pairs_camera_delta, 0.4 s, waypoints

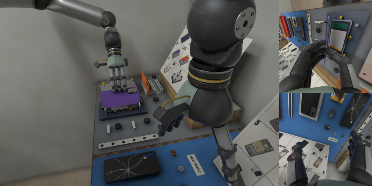R 111 106 331, 5 85 53, -57 -41 71, 126, tips 0 -75 145, 23 74 147, 0 74 147, -23 74 147. L -88 -20 725, 15 98 -14, -11 16 98, 0, tips 0 7 144, 23 -6 147, 0 -6 146, -23 -6 146. Base. Camera 464, -5 -85 -53

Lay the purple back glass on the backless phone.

R: position x=+1 y=+1 z=+0 rotation rx=+0.0 ry=-0.1 rz=+0.1 thumb thumb_x=+0 thumb_y=+0 thumb_z=+0 index index_x=+0 index_y=+0 index_z=+0 middle middle_x=+0 middle_y=+0 middle_z=+0 ring ring_x=+0 ring_y=+0 ring_z=+0 | L: position x=+1 y=+4 z=+2 rotation rx=-0.1 ry=+0.0 rz=+0.0 grip=+1 thumb thumb_x=+0 thumb_y=-15 thumb_z=-7 index index_x=+0 index_y=+8 index_z=-4 middle middle_x=+0 middle_y=+7 middle_z=-3 ring ring_x=+0 ring_y=+8 ring_z=-4
